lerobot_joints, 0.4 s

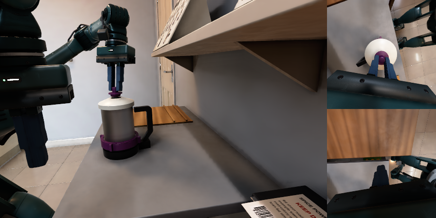R joints 119 71 -91 124 -67 106 136, 331 -290 167, 1 0 -100, -98 -18 0, 0. L joints 127 24 -103 91 -48 88 123, 412 44 216, -10 -15 -98, -86 51 1, 16. Torso joints 269. Base. Camera 470 -549 286, 14 96 -25, 99 -16 -4
{"right_j1.pos": 119.2, "right_j2.pos": 71.1, "right_j3.pos": -91.1, "right_j4.pos": 123.6, "right_j5.pos": -67.0, "right_j6.pos": 106.3, "right_j7.pos": 135.7, "right_grip.pos": 0, "left_j1.pos": 126.6, "left_j2.pos": 23.9, "left_j3.pos": -102.7, "left_j4.pos": 90.9, "left_j5.pos": -48.1, "left_j6.pos": 87.5, "left_j7.pos": 123.3, "left_grip.pos": 15, "t1.pos": 269.1, "forward.pos": 0.0, "left.pos": 0.0, "turn_left.pos": 0.0}

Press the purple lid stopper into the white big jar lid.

{"right_j1.pos": 119.2, "right_j2.pos": 71.1, "right_j3.pos": -91.1, "right_j4.pos": 123.6, "right_j5.pos": -67.0, "right_j6.pos": 106.3, "right_j7.pos": 135.7, "right_grip.pos": 2, "left_j1.pos": 125.8, "left_j2.pos": 24.2, "left_j3.pos": -103.2, "left_j4.pos": 92.1, "left_j5.pos": -48.9, "left_j6.pos": 86.2, "left_j7.pos": 123.6, "left_grip.pos": 0, "t1.pos": 269.1, "forward.pos": 0.0, "left.pos": 0.0, "turn_left.pos": 0.0}
